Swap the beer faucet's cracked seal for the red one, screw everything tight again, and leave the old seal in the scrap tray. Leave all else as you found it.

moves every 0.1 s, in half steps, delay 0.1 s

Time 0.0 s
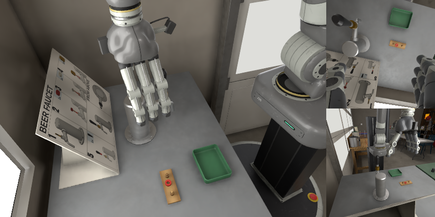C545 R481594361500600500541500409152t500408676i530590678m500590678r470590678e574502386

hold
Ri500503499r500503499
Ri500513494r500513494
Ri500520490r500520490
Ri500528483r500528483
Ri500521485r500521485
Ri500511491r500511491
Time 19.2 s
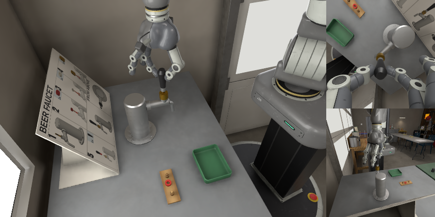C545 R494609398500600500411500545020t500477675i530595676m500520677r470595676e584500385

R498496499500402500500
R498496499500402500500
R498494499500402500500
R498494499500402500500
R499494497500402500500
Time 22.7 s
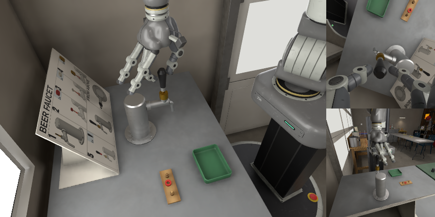C545 R494609398500600500409500458036t500469676i530624658m500529678r470625657e584500387

R500500500500598500500i500501499
R500500500500598500500
R500500500500596500500e501502491
R500500500499596502500
R500500500499598502500
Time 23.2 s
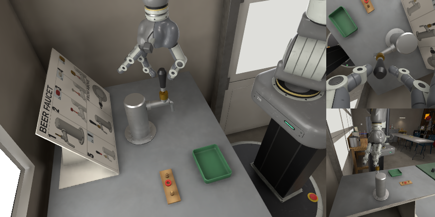C545 R494609398500600500412500548036t500469676i530623658m500529678r470624657e584500385

R501500503500598500500
R500500500500596500500e498500485
R501500498500596500500
R503500499500598500500
R502500501500600500500
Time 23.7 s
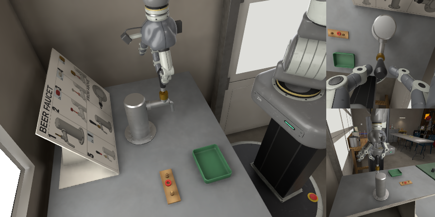C545 R494609398500600500487500599036t500469676i530623658m500529678r470624657e583501382

R500500500500602500500e496506467
R500500500500604500500
R501500498500606500500e490514436
R500500500500606500500
R500502500500606500500
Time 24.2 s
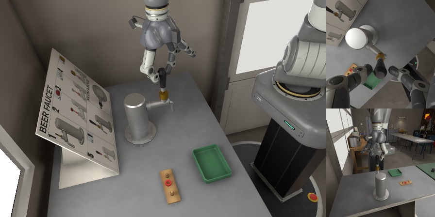C545 R494609398500600500577500564036t500469676i530623658m500529678r470624657e581504367

R500502500500606500500
R500500500500606500500
R500500500500606500500e467552411
R500500500500606500500
R502502501500606500500e460564423
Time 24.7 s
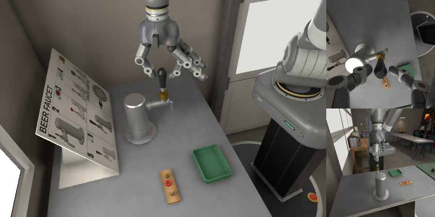C545 R494609398500600500594500466036t500469676i530623658m500529678r470624657e572517342

R500502500500596500500
R500500500501556498500
hold
R502500501498500499500
R500500500
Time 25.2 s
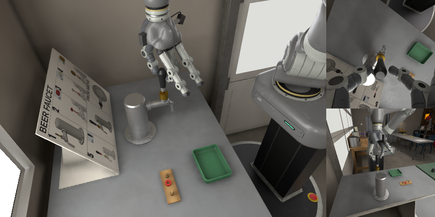C545 R494609398500600500569500428036t500469676i530623658m500529678r470624657e567526332

Rt500504500m500495500
Rt500508500m500493500
Rt500509498i500499500m500486496r500498501
R500500500500498500500t500502500i500502498m500497500r500500499
Rt500503499i500502498m500495499r500501499
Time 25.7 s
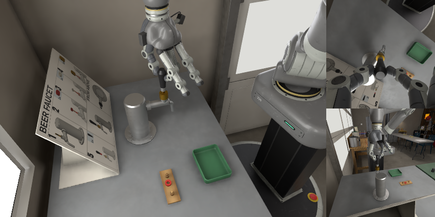C545 R494609398500600500570500429024t500474675i530620661m500522677r470623658e567526333

R500500500500496500500t500516494i500501499m500476490r500497503
R500500500500492500500t500529487i500497502m500458477r500494505
R500500500500476500500t500534484i500494505m500452471r500493506
R500498500500454500500i500494505m500453472r500492506e523466532
R502498501500424500500i500495503r500492506
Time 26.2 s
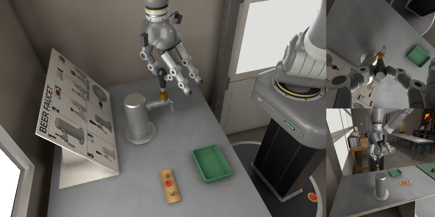C545 R494609398501600500583499444020t500477675i530613666m500520677r470617663e569522337

R502498501499402502500i500496503m500453471r500492506
R502498501499394502500i500496503r500492505e541436587
R502498501502390501500i500494503r500492505
R500498500502392501500i500498501m500453472r500492505
R500498500500392500500i500499500r500492505e528460598
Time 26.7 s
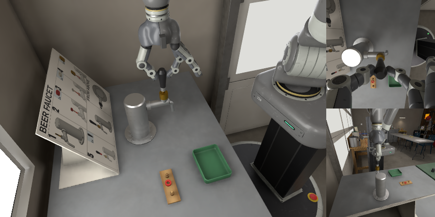C545 R494609398500600500596500529020t500477675i530606672m500520677r470606671e577509354

R499498502498392499500i500495502
R499498502499394502500
R500498500499392502500i500494503r500499500
R499496502500392500500i500493503
R497496501500396500500
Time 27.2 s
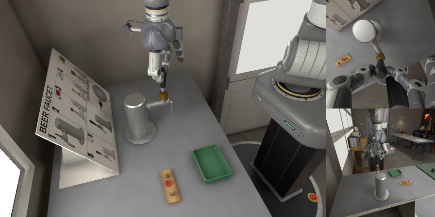C545 R494609398501600500513500599020t500477675i530599674m500520677r470599675e583501380

R498496499499398502500r500497501
R498496499499400502500
R498496499500402500500
R498496499500402500500
R498496499500402500500
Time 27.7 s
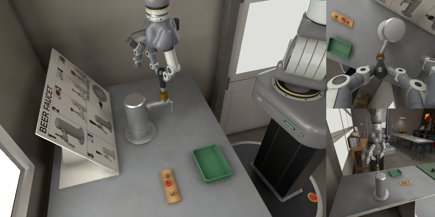C545 R494609398500600501426499567020t500477675i530595676m500520677r470596676e584500386

R498496499500402500500
R498496499500402500500
R498496499500402500500
R498496499500402500500
R498496499501402498500
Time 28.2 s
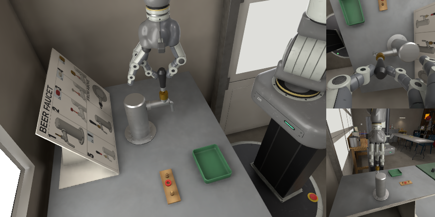C545 R494609398499600500402499480020t500477675i530595676m500520677r470596676e585500388

R499496497501402498500
R499496497500402500500
R499496497500402500500
R499496497500402500500
R501496498501402498500
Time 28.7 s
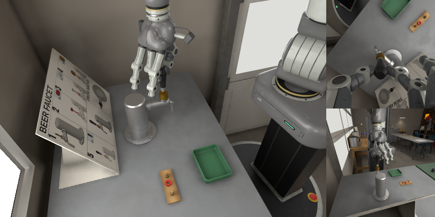C545 R494609398499600500451500413020t500477675i530595676m500520677r470596676e585500388

R501496498501402498500
R501496498500404500500
R501496498500404500500
R501496498500406500500
R501496498500408500500
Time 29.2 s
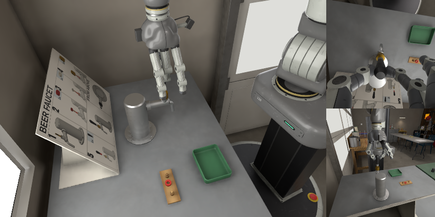C545 R494609398500600500541500409020t500477675i530595676m500520677r470596676e584500389

R501496498502414501500
R501496498502446501500
R500496500500482500500
hold
hold
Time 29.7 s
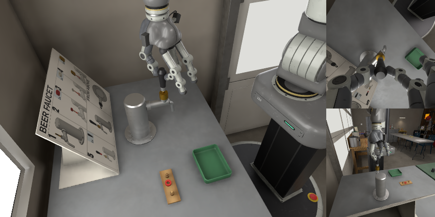C545 R494609398500600500580499440020t500477675i530595676m500520677r470596676e584500389

Rt500524490m500463482r500499500
Rt500508497m500486495
R501496498500504500500t500499500m500501500r500501500
R500496500500510500500t500498500m500502500r500501500
R500498500502528501500t500498500m500503500
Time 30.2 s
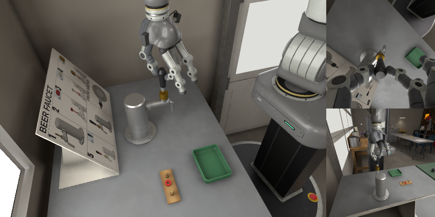C545 R494608398500600499578499437025t500474675i530595676m500523678r470596676e584500389

R500498500502550501500t500497500m500503500
R500500500500572500500t500495500i500514493m500505500r500514492
R500500500498590499500t500495500i500517491r500519489
R500500500500596500500t500497500i500517490r500519488e500500493
R500500500500598500500i500516489r500515489
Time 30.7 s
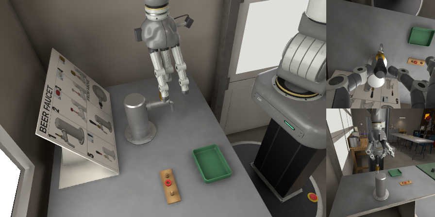C545 R494608398500600500518500402036t500469675i530611668m500528678r470613666e584500389

R501500498500598500500i500513490r500510492
R500500500500598500500i500509493r500507494
R500500500500596500500
R500500500500596500500i500504496r500502498
R500500500500598500500i500502498
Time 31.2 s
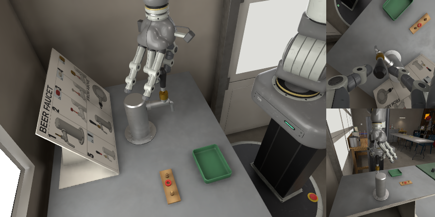C545 R494608398500600500432500427036t500469675i530623659m500528678r470624657e584500388

R500500500499598502500i500502498
R500500500499598502500i500503497
R502500501500598500500e499500490
R501500503500596500500
R500500500500596500500i500504496
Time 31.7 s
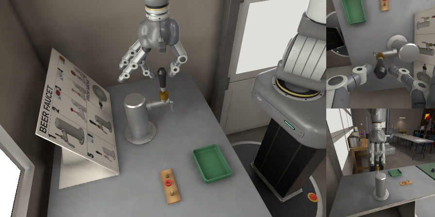C545 R494608398500600500401500512036t500469675i530622659m500528678r470624657e584500386

R501500503500598500500
R500500500500598500500
R501500498499596502500
R500500500499596502500e502502489
R502500501500598500500
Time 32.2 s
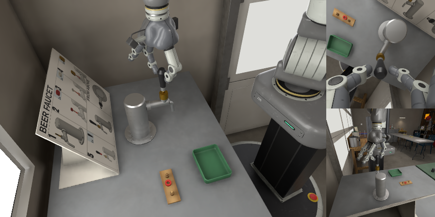C545 R494608398500600500443500582036t500469675i530622659m500528678r470624657e584500386

R499500497500598500500
R500500500500598500500
R501500503500602500500
R500500500500604500500e496504465
R501500498500606500500
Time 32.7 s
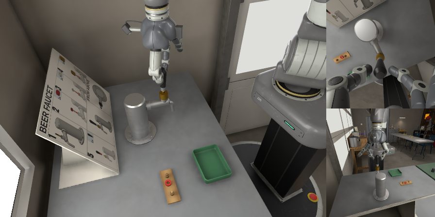C545 R494609398500600500536500593036t500469675i530622659m500528678r470624657e583501381

R501500498500608500500
R500502500500608500500
R500502500500606500500
R500500500500606500500
R500500500500606500500
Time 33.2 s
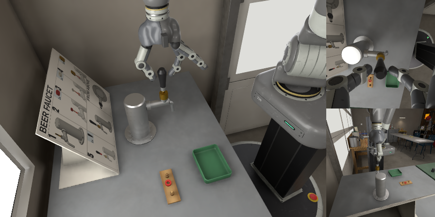C545 R494609398500600500600500507036t500469675i530622659m500528678r470624657e578508356

R500500500500606500500e467554411
R500502500500606500500
R500502500500596500500e463558429
R500500500500556500500
hold
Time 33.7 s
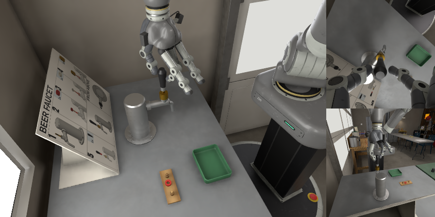C545 R494609397499600500570500428036t500469675i530622659m500528678r470624657e570522336

hold
hold
Rt500504500i500503497m500496500e493506496
R500500500t500508500m500493500
Rt500508498i500501499m500488497r500498502e488516488
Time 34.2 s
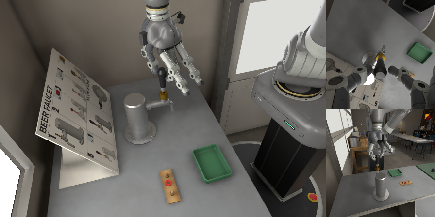C545 R494609398500600500570500429030t500472675i530622660m500525678r470624657e569523335

Rt500502500i500503497m500498500r500501500e488518486
R500500500501498498500t500501500m500498500
R500500500501492498500t500514496i500501499m500478492r500496503
R500500500500476500500t500527488i500498502m500460479r500493506
R500500500500456500500t500533483i500494505m500453471r500493506
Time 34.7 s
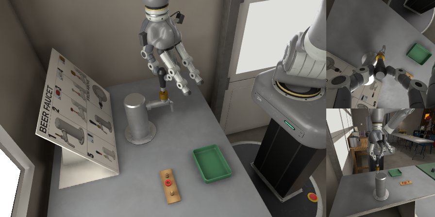C545 R494609398500600500573500432022t500476675i530620661m500521677r470622659e568525333

R502498501500428500500t500532484i500493505r500492506
R502498501500404500500t500532484i500492506m500453471r500492506e538438576
R502498501500394500500i500494504r500492506
R500496500500390500500i500493504r500492505
R500496500500392500500i500495503r500492505
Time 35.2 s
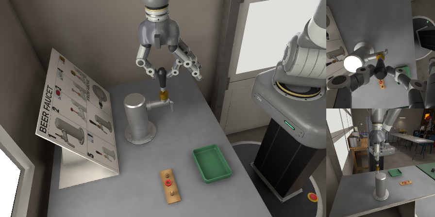C545 R494609398501600500600499506020t500477674i530610669m500520677r470611668e575512349

R499496502499392502500i500494503r500492505e530456602
R499496502499392502500i500493504r500492504
R499496502500392500500
R500496500500394500500i500494503r500496502
R500496500499394502500r500495502
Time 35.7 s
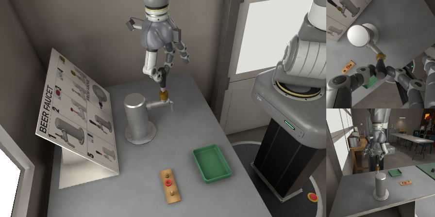C545 R494609398501600501544499590020t500477674i530600674m500520677r470599674e582502374

R497496501499394502500
R498496499500396500500i500497501
R498496499500400500500
R498496499500402500500
R498496499500402500500
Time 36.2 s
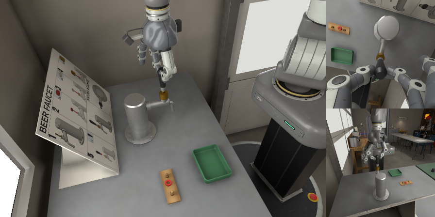C545 R494609398500600500449500586020t500477674i530595676m500520677r470595676e584500384

R498496499498402499500
R498494499498402499500
R498494499500402500500
R498496499500404500500
R498494499500410500500
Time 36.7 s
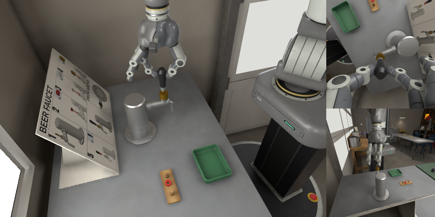C545 R494609398500600500400500500020t500477674i530595676m500520677r470595676e584500387

R498494499500412500500
R499494497500410500500
R499494497500406500500
R499494497500402500500
R501494498500402500500
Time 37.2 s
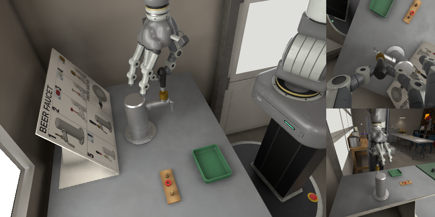C545 R494609398500600500430499429020t500477674i530595676m500520677r470595676e584500388

R501494498500402500500
R501494498501402498500
R501494498503402499500
R501494498500402500500
R500494500500402500500
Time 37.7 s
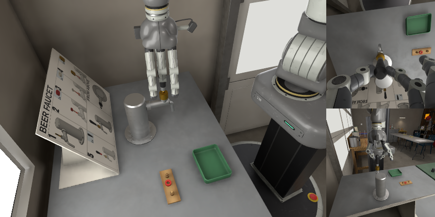C545 R494609398500600500526500403020t500477674i530595676m500520677r470595676e584500389

R500494500500404500500
R503494499500408500500
R502500501500436500500
R500500500502474501500
R500500500
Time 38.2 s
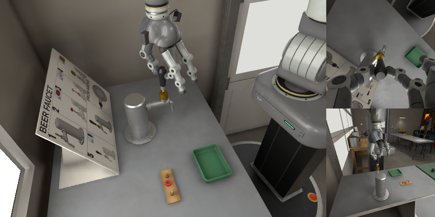C545 R494608398500600500580500440020t500477674i530595676m500520677r470595676e585500389

R500500500500500500500
hold
hold
R502492501
R500486500
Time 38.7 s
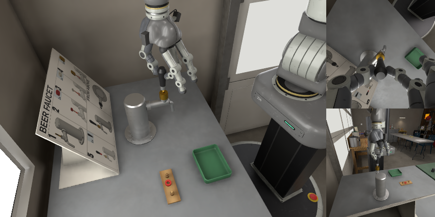C545 R494608398500600500580500440020t500477674i530595676m500520677r470595676e585500389

R500480500
R500478500
R500480500
R500484500
R500490500
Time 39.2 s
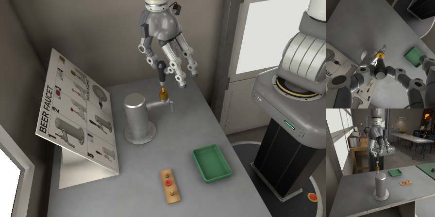C545 R494603398500600500580500440020t500477674i530595676m500520677r470595676e587500391

hold
hold
hold
R500496481500516500500
R498496461500536500500
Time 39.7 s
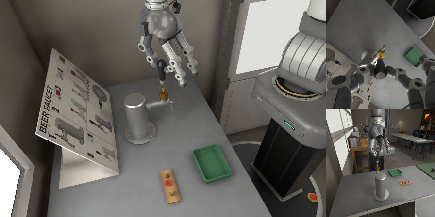C545 R494602398500600500579500439020t500477674i530595676m500520677r470595676e587499391

R498506445500556500500
R499518439500572500500
R498538445500582500500
R498558452498584499500e476506462
R500578461498588499500
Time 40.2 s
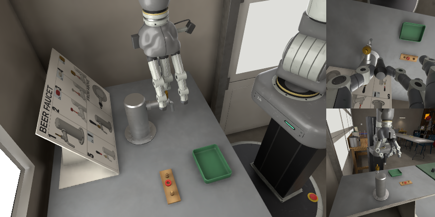C545 R494607383500600500528500404020t500477674i530595676m500520677r470595676e585500388

R500590465499590502500
R500600472499594502500
R500604472499596502500
R499602474499590502500e451532422
R500596477499576502500e451538422
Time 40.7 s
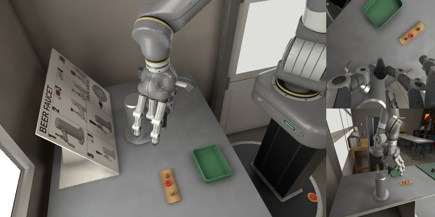C545 R493636373501600500437501422020t500477674i530595676m500520677r470595676e571507367

R500584484499556502500
R501570491499536502500
R499554497499518502500
R500538500
R502522501
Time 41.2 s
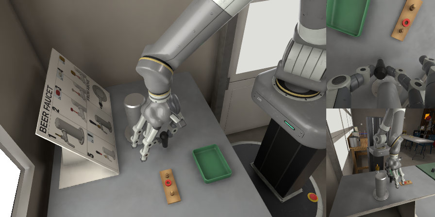C545 R493654370501600500416501445020t500477674i530595676m500520677r470595676e561514356

R502512501499500502500
hold
hold
R500502500
hold
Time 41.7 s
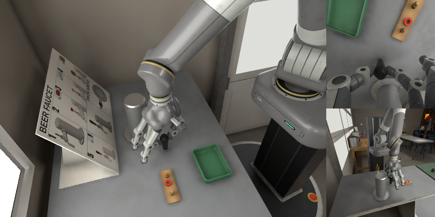C545 R493656370500600500416500445020t500477674i530595676m500520677r470595676e560515356

hold
Rt500516494m500473489
Rt500499500m500499500
Rt500499500m500501500
Rt500498500m500502500
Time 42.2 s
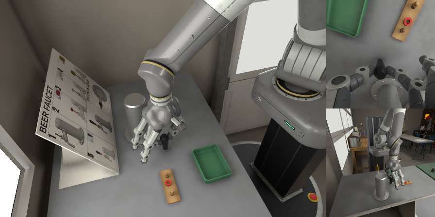C545 R493656370500600500416500445024t500475675i530595676m500522677r470595676e560515356

Rt500497500m500503500
R500500500t500494500i500508496m500506500r500509496
R500488500t500493501i500517491m500506501r500517491
R500472500t500496501i500517490r500517490
R500454500i500516489r500516489
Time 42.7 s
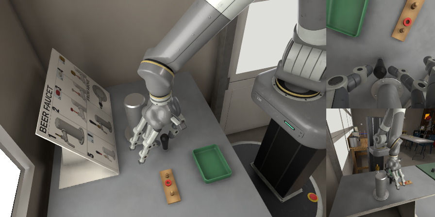C545 R493653370500600500416500445036t500469675i530609669m500529678r470609669e562513357

R500442500500504500500i500514489r500514489
R500432500500520500500i500511492m500501500r500511492e543478514
R500426500500538500500i500507495r500507495e546480509
R498420499501562498500
R499418502501582498500i500501499
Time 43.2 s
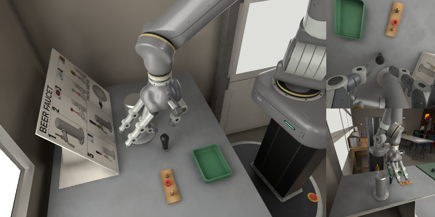C545 R493634370499600500404499471038t500468676i530624657m500530678r470624657e574507361

R501424503499596497500
R500432504499604497500r500501499e532502477
R499448509501608498500i500502498r500501499e524512456
R499464513501608498500e514520441
R499480521501608498500e501530428
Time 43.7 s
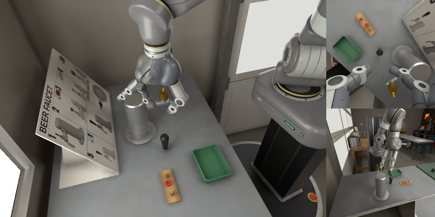C545 R494617373500600500423500564038t500468676i530623659m500530678r470624658e582508354

R499492525500606500500e491540422
R501496526500606500500
R501496526500606500500
R501496526500604500500
R501498526500606500500
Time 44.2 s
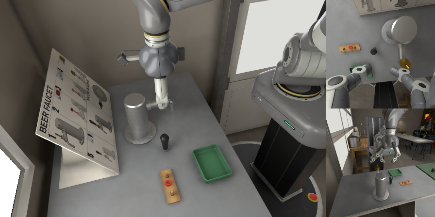C545 R494615380500600500514500599038t500468676i530623659m500530678r470623658e578521334

R501498526500606500500
R500498528500606500500
R500496528498604499500
R501496526498604499500
R501498526501604498500
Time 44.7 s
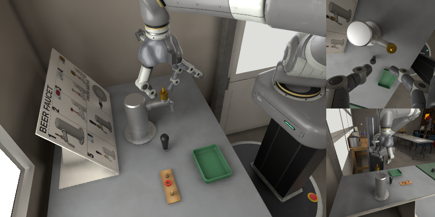C545 R494614387500600500592500539038t500468676i530623659m500530678r470623658e566540320

R501498526501606498500
R500498528500606500500
R501498529500604500500
R502498527498602499500
R502502524498598499500
